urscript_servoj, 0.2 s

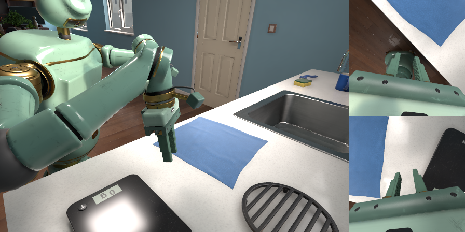R joints 91 59 -58 110 135 -140 111, 511 -332 89, 18 -8 -98, -21 -98 5, 29. L joints 99 0 -72 98 134 -135 133, 427 -68 75, 9 -4 -100, -21 -98 2, 32. Torso joints 235. Camera 541 -721 380, -5 89 -45, 100 7 2
servoj([1.5930, 1.0341, -1.0178, 1.9184, 2.3493, -2.4513, 1.9459]) # right
rq_move(188) # right
servoj([1.7357, 0.0067, -1.2623, 1.7035, 2.3386, -2.3585, 2.3234]) # left
rq_move(181) # left
set_torso([0.235])

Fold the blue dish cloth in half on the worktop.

servoj([1.5385, 0.9044, -0.9766, 1.8034, 2.1079, -2.4151, 1.9517]) # right
servoj([1.6884, -0.1304, -1.2244, 1.5720, 2.2197, -2.3908, 2.2103]) # left
rq_move(190) # left
